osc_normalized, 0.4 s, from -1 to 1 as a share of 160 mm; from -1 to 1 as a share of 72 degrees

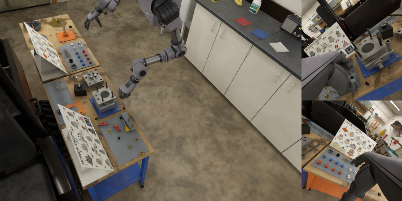R 337 -440 236, 0 0 -100, 100 0 0, 96, tips 15 -12 123, 26 105 124, 5 106 125, -16 106 122, -40 102 103. L 293 265 143, 0 0 -100, -97 -23 0, 27, tips 15 -26 124, 22 -68 125, 5 -68 125, -11 -40 66, -27 -37 60. Base. Camera 566 1137 1256, -30 -55 -78, -92 38 9

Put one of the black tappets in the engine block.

[0.000, 0.000, 0.000, 0.000, 0.000, 0.000, -1.00, 0.000, 0.000, 0.000, 0.000, 0.000, 0.000, 0.000, 0.000, 0.000, 0.000, 0.000, 0.000, 0.000, 0.000, 0.000, 0.046, 0.002, -0.437, 0.000, -0.003, 0.092, 0.43, 0.000, 0.000, 0.000, 0.000, 0.000, 0.000, 0.000, 0.000, 0.000, 0.000, 0.000, 0.000, 0.000, 0.000, 0.000, 0.000, 0.000, 0.000]
